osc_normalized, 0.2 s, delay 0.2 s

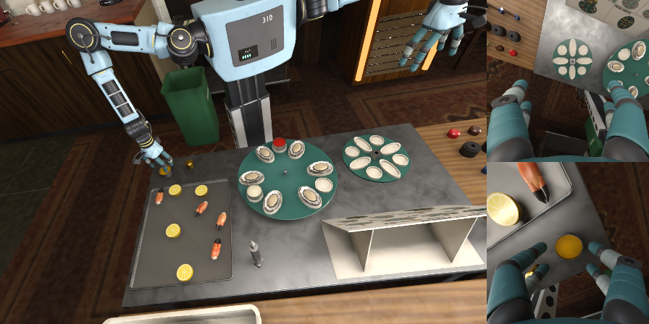R 80 -492 73, 0 0 -100, -76 -65 0, 59, tips 18 -38 131, 19 37 131, -19 37 131, -19 -38 131. L 451 354 427, 0 0 -100, 0 -100 0, 112, tips 19 66 131, 19 -66 131, -19 -66 131, -19 66 131. Base. Camera 864 -310 824, -63 14 -77, 39 91 -15

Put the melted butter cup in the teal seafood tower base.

[-0.008, 0.002, -0.042, 0.000, 0.000, 0.000, -0.06, 0.000, 0.000, 0.000, 0.000, 0.000, 0.000, 0.000, 0.000, 0.000, 0.000, 0.000, 0.000, 0.000, 0.000, 0.000, 0.000, 0.000, 0.000, -1.00, 0.000, 0.000, 0.000, 0.000, 0.000, 0.000, 0.000, 0.000, 0.000, 0.000, 0.000, 0.000, 0.000, 0.000, 0.000]
